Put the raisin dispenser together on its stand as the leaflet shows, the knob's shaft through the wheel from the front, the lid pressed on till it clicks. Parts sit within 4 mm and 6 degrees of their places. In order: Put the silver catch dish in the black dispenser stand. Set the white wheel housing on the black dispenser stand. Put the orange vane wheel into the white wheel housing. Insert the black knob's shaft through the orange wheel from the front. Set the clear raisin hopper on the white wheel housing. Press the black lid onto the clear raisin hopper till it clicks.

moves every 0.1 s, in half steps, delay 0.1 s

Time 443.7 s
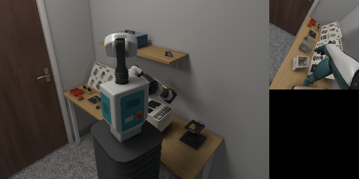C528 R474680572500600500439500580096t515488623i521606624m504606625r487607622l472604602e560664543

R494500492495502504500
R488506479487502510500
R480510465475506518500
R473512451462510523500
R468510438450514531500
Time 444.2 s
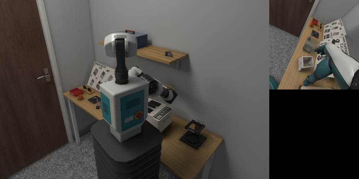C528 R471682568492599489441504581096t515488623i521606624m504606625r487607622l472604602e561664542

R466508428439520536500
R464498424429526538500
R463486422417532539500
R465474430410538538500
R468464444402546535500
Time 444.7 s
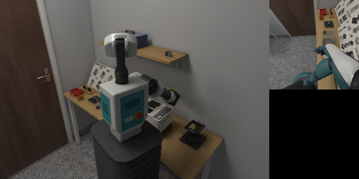C528 R462681549459572445452534581096t515488623i521606624m504606625r487607622l472604602e565665537

R473456464397550533500
R479454483395552529500
R484456503395552525500
R491464519401550518500
R495472533408546515500
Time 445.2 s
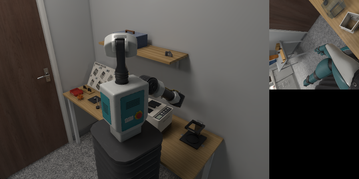C528 R456667544419497441467585541096t515488623i521606624m504606625r487607622l472604602e572665529

R500480539417542511500
R503488540429536508500
R505494535443530506500
R502498525460522505500
R500500515477512502500
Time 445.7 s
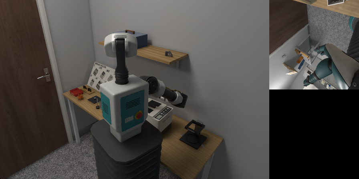C528 R456663554408468476467594500096t515488623i521606624m504606625r487607622l472604602e576663525

R498498505490504502500
R496498502
hold
hold
hold
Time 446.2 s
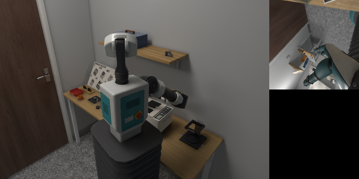C528 R457663555408466479466594497096t515488623i521606624m504606625r487607622l472604602e576664524

hold
hold
R494496496
hold
hold
R496498500
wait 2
R496496502
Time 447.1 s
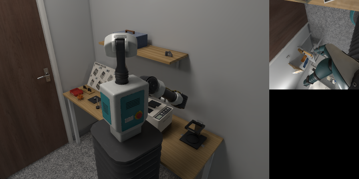C528 R456663555408466479466594497096t515488623i521606624m504606625r487607622l472604602e576664524

R494488505495504502500
R490472513486510508500
R488454523476516515500
R488436536466522522500
R489424549455526527500
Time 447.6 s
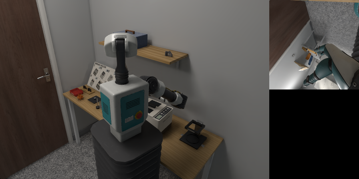C528 R455657558409459490460591490096t515488623i521606624m504606625r487607622l472604602e575665525

R493412558444530532500
R500408568431530537500
R508408577422530541500
R516414585412530548500
R521424587404526550500
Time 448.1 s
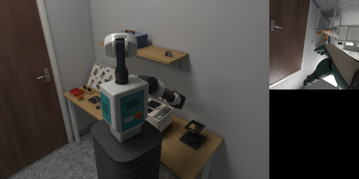C528 R457636576427442537431561461096t515488623i521606624m504606625r487607622l472604602e573666526

R526442587396522551500
R526460583390518553500
R524480577388514552500
R516496565389510552500
R508510551390506549500
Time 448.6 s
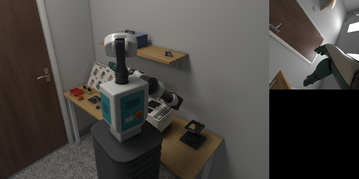C528 R465627599455476586414486451096t515488623i521606624m504606625r487607622l472604602e569669528

R499524538391502546500
R490532522396498542500
R485534511403498537500
R481534497412496533500
R480530489424496525500
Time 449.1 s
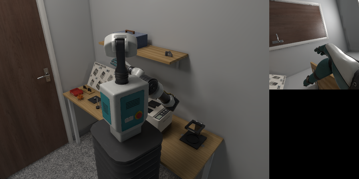C528 R464637605452540578431428495096t515488623i521606624m504606625r487607622l472604602e561673531

R477526484435496520500
R479520483447496515500
R482516484459496512500
R487510486473496508500
R492504493485498505500
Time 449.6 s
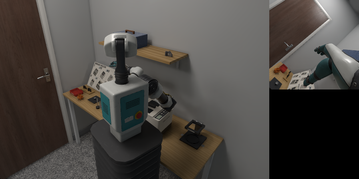C528 R460643601444561556440423524096t515488623i521606624m504606625r487607622l472604602e558675532

R496500495
hold
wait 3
Ri501500500r500495501
Rm501500500r500472499l501485506
Ri502500500m502500500r501440477l505454502
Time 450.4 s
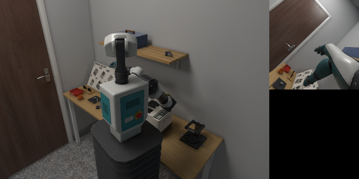C528 R460644600443563553441424527096t515488623i522606624m504606625r488603622l472604602e558675532

Rr502442452l507437477
Rr505467448l506453454
Rr503493468l504482458
Rr500499492
Rr500500498l501500496
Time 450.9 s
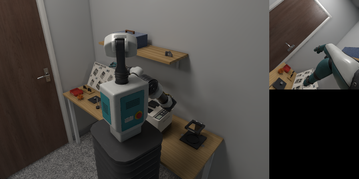C528 R460644600443563553441424527096t515488623i523606624m506606625r490540569l478538566e558675532

R501502506498502496500t500502501i500496501m500499500r499500498l501500497
R510514528493504494500t500511503i500492503m500494501r500500496
R520528550490508491500t500504501i501495501m500495500r500500498l500501498
R529536564488512488500t500504501m500496500
R532538567487512486500t500502499i500498499m500496499
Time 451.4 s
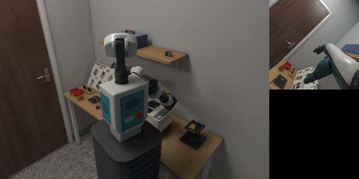C528 R462647605446566552440427531091t515494625i523599626m506602626r490540566l479539559e560672534

R536534567487512486500t500503500i500497500m500496500
R542534569487514486500t500507500i500497500m500495500
R556538576488518483500t500510501i500495500m500494500r500500499l500500499
R564540579487518482500t500501500i500499500m501498500r500500501l500500501
R569540576487518482500t500503500i500491500m501495500r500500501l500500501
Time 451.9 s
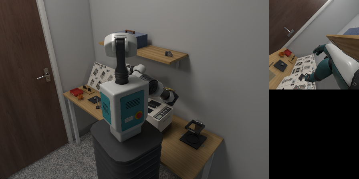C528 R473657622460577549436438545079t515501625i524595626m506595625r490540566l479539559e563666538

R568534568487516486500t500507499i500489500m500488500
R565530557490516487500
R565528548491514489500t500509500i500491500m500489500
R565528543491514489500t500503500i500496500m500495500
R566528540491514489500t500509500i500495500m500495500
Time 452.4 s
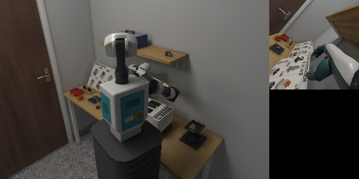C528 R492667639477586545436452560054t515511625i524580626m506580625r490540566l479539560e566658542

R567532538489512490500t500503500i500495500m500495500
R567536533488512492500t500510500i500495500m500495500
R567538527488512492500t500504500i500494500m500495500
R565540517486512493500t500504500i500494500m500495500
R560542511487508495500t500504500i500495500m500495500
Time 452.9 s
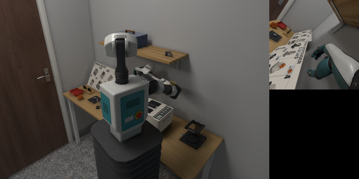C528 R508676647487592538440463571038t515520625i524573626m506573625r490540566l479539560e568654543

R555548502485506496500t500505500i500495500m500495500
R549554491481506497500t500505500m500496500
R546562481479506498500t500507499i500495499m500497499r500500499l500500499
R543566474478506501500t500502500i500499500m500499500
R540566467477506504500
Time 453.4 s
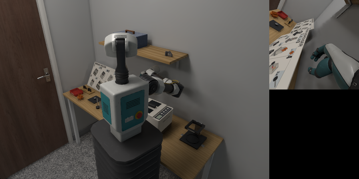C528 R521690646491597524443475578023t515527624i524565625m506567625r490540566l479539560e573651541

R536566464476506506500
R535566460475506509500i500501500
R536568458475508509500r500500501
R536566458475510509500
R538562459475512509500
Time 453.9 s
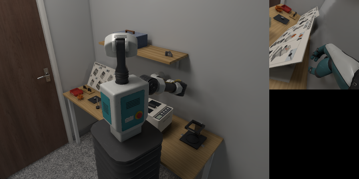C528 R529705638486599508448486584025t515527625i524567626m506567625r490540566l478539559e576648539

R538558459475512509500
R539554454476514511500
R540552447474516511500
R542552442474518511500
R542548442474520511500
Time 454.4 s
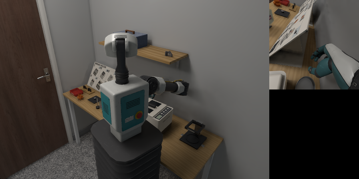C528 R539720627478597490458500591025t515527625i524567626m506567625r490540566l478539559e580646536

R543544444474520511500
R544538447475522509500
R544536452477522508500
R543534454481522506500
R538534459483520506500
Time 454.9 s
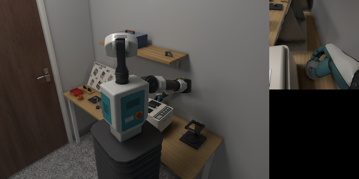C528 R549731614466591476474516595025t515527625i524567626m506567625r490540566l478539559e583641534

R531534466486516504500
R517538479
R504534489496502502500
R496520495
R497506497
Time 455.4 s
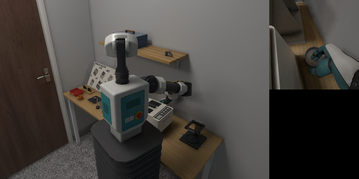C528 R555741607460587471484524596025t515527625i524567626m506567625r490540566l478539559e582649531

hold
hold
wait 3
R499494498
hold
hold
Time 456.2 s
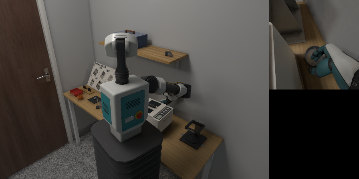C528 R555742607460587471483524596025t515527625i524567626m506567625r490540566l478539559e582648531

hold
R499512498
R500526496501502497500t500501500i500499500
R500534496
R500530496t500502500
R498526496t500507498i500496499m500497499r500500499
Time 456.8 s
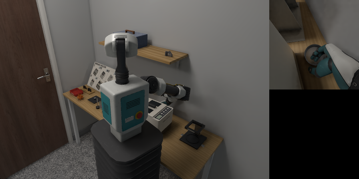C528 R556747607461587471484524596024t515527625i524566626m506567625r490540566l478539559e579655529

R497522497t500505500i500494500m500495500
R497514497t500504500
R497508499i500496500m500496500
Rt499504500i500494500m500496500
Rt499504500i500494500m500496501
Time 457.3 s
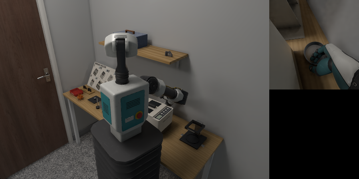C528 R556751606461587471484524596012t516533624i524560626m506561625r490540566l478539559e577660529

R498500496t500505500i500494500m500500501r500500501
Rt500505500i500494500m500504501
Rt500501500i500498500m500501501
Rt501508497i499496498m500497500r500501499
Rt502515494i497492496m500493498r500500497l501500497
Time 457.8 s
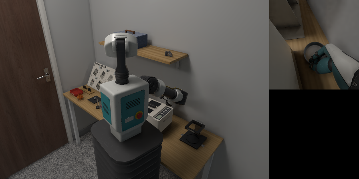C528 R556752607461587472484524596003t515537625i524553627m506557624r490540566l478539559e576660529

R499492498t503522491i498493496m499492497
R499480498i498494496r500500497
R499466498t503520493i499494497r500500497l501501497
R499456498t503516495i499494497m500494498
R499450498t503514495r500500497
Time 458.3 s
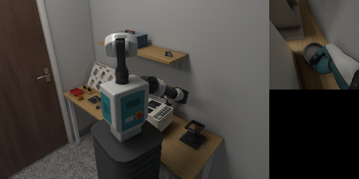C528 R556748606461587472484524596000t514540624i523552626m506555624r491540562l479540555e580655529

R497448499m500493497r500500497l500500498
R496448500i498491496l500500498
R495450498r499501497
R495460498
R497476497t502512496l500501499
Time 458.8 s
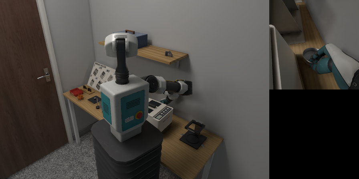C528 R556737606461587472484524596000t515541624i525552626m506555625r490540558l479540552e585639533

hold
Rt502513495i497490496m499492496r500501499l500501499
Rt503515494i496489496m499491496
R497496499500498500500t503518493i496488495m499490495r500502499l500501499
R495496502505492496500
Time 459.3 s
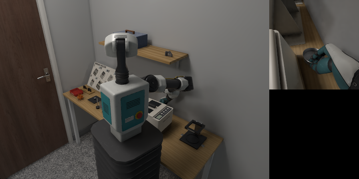C528 R556736607461587471484524596000t515541624i524553626m506555625r490541557l479541551e585637534

R492496506509486490500i497487494
R491496509510478483500
R494494511509474476500
R496492511507472471500
R495490509503472468500
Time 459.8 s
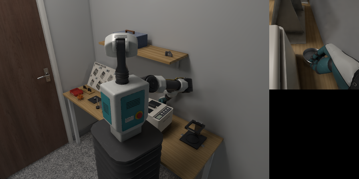C528 R555736608473592472474521594000t515541624i524552626m505554625r490543556l478542551e584640533

R493486508501474467500
R489482505498478466500
R484474507496486462500
R478468510495494460500
R474462511496506467500
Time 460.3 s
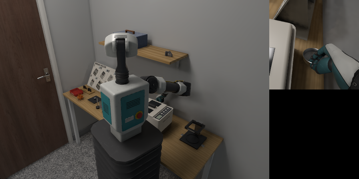C528 R555733611508595469464532588000t515541624i524552625m505554625r490543556l478542551e580650533

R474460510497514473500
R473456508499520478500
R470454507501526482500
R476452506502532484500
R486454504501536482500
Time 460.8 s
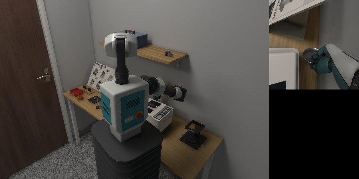C528 R550724613522591465481539590000t514540624i524552625m505554625r490543556l478542551e575657534

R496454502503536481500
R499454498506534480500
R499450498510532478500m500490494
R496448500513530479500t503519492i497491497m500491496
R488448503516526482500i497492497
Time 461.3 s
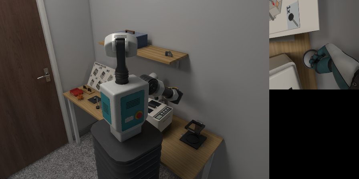C528 R549712614525589463517534593000t514544623i524549624m505551623r490543556l478542551e567663537

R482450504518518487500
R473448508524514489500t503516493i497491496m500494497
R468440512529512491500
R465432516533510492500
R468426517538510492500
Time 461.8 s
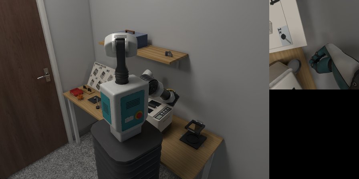C528 R543700616529593476533513593000t514545623i522550625m506551623r490543556l478542551e561668537

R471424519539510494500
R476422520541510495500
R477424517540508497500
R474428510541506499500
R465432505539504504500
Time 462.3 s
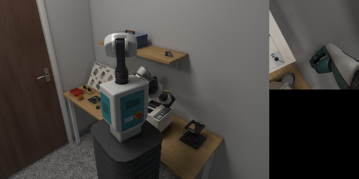C528 R538684622532595502540485590000t514545623i522550625m506551623r490543556l478542551e557671538

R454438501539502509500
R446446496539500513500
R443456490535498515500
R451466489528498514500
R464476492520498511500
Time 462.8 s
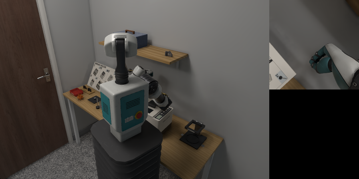C528 R526670623524591534544459580000t514545623i522550625m506551623r490543556l478542551e549678535

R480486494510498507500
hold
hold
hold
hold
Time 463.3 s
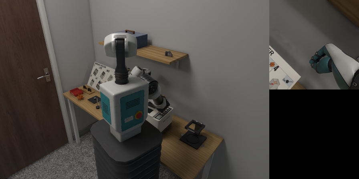C528 R523668623520590540545456578000t514545623i522550625m506551623r490543556l478542551e547679535

R497496499t505513495i500497499m500496498
Rt522522491i505523504m500505503r500498504l500499501
Rt538531482i509558497m501548508r499498532l502496513
Rt542539470i504580477m503585492r496531561l497508542
Rt525537464i502566469m498584479r492588548l486548551
Rt509530466i497537475m497551475r493599512l479580523
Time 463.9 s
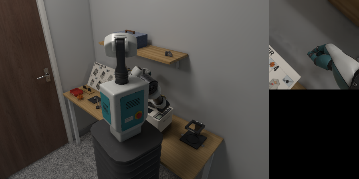C528 R523668623520590540545456578014t552573607i530605624m507598632r489540591l481537568e547679535

Ri497513489l483571493
Rt497506493i496499501m499504497l494532487
Rt499493506i492476519m499478514r501496502l499508494
Rt494479514i490445529m499431516r503452517l502485509
Rt483466513i492421521m501404483r506412495l511444509
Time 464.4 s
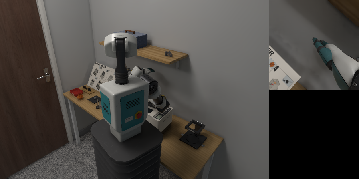C528 R523668623520590540545456578024t560600576i524635606m504643612r482637605l459617591e547679535

Rt470458502i497432507m502425454r506417462l517425481
Rt470462493i500462498m503465456r505453450l514443459
Rm501493480l510478462
Rt489488495m500498493
Rt497497498i500497499m500500495r500500495l501500495
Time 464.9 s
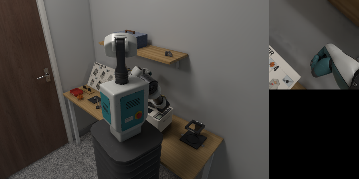C528 R523668623520590540545456578000t526548583i516553626m506544579r490540571l477539564e547679535

R504504500498498496500t498499499i501495499
R514514502491496491500
R529528507484494483500
R540538511477494478500
R546548510473492475500
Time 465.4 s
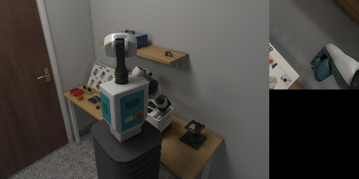C528 R525671623524590536541457581000t521544580i518547624m506544574r490540567l478539560e550677535

R548552509472490475500
R551552506470490476500
R552554503468490477500
R550556499467488480500
R548562498466486482500
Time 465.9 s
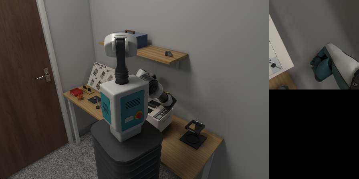C528 R538683625540590516527472592000t521544580i518547624m506544574r490540567l478539560e559672534

R546566495466486487500
R543570489465486490500
R540570487464484494500
R535570484464482498500
R525566482465480505500
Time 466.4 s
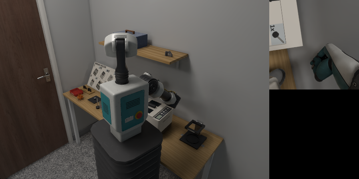C528 R550700623549587495514497599000t521544580i518547624m506544574r490540567l478539560e566668533

R516564482467478508500
R507558482471476513500
R502556484474474516500
R496548486478476519500
R496544486479480522500
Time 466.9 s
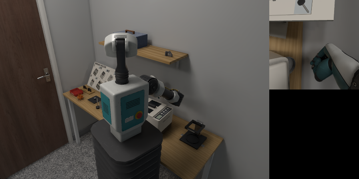C528 R554717618544587480492526596000t521544580i518547624m506544574r490540567l478539560e571663532

R498538486482484523500
R502534484484490523500
R503536481484494523500
R504542474481500526500
R508550468481506531500
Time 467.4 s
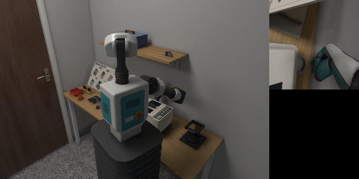C528 R554726615532590472477536591000t521544580i518547624m506544574r490540567l478539560e574659533

R514550463482512532500
R520548462483518530500
R526544464484522527500
R524538470487522521500
R522530475489518516500
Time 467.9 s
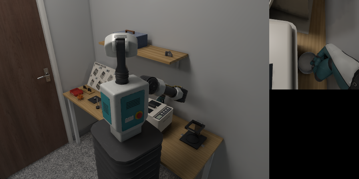C528 R557740605503589455478544587000t521544580i518547624m506544574r490540567l478539560e577657531

R513520481493512510500
hold
R500500496
hold
hold
R502506495502508505500
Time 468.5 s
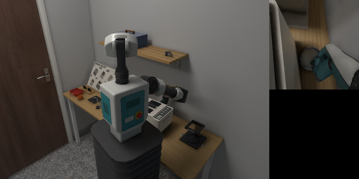C528 R559743602495587452481547586000t521544580i518547624m506544574r490540567l478539560e577657531

R507518490503514512500
R513528485505520515500
R514530483506520519500
R521522478508518518500
R529512472507516516500
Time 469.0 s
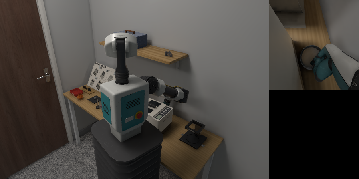C528 R561749600479587456487542590000t521544580i518547624m506544574r490540567l478539560e579656528

R540502467508514512500
R546498462508514512500
R547498459507516510500
R547498459506516508500
R546496460504508505500
